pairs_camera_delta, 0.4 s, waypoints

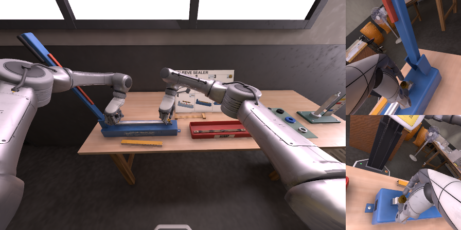R -25 33 674, 0 76 65, -43 58 -69, 12, tips 16 31 122, 18 71 123, 7 47 80, -11 44 71. L -323 40 665, 0 76 65, 43 -58 69, 12, tips 16 -30 123, 18 -71 124, 7 -47 80, -11 -43 71. Base. Head 0 40. Camera 551, 0 -76 -65

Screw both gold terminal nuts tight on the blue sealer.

R: position x=+1 y=+1 z=-1 rotation rx=-0.1 ry=+1.4 rz=+1.1 grip=-10 thumb thumb_x=+1 thumb_y=+8 thumb_z=+1 index index_x=+1 index_y=-9 index_z=+1 middle middle_x=+0 middle_y=+0 middle_z=+0 ring ring_x=+0 ring_y=+0 ring_z=-1 | L: position x=+0 y=-1 z=+0 rotation rx=-0.1 ry=+1.6 rz=+1.2 grip=-9 thumb thumb_x=+0 thumb_y=-3 thumb_z=-1 index index_x=+1 index_y=+9 index_z=+0 middle middle_x=+0 middle_y=+0 middle_z=+0 ring ring_x=+0 ring_y=-1 ring_z=+0 | base forward=+0 left=+0 turn_left=+0.0 | head pan=-0.7 tilt=-0.2
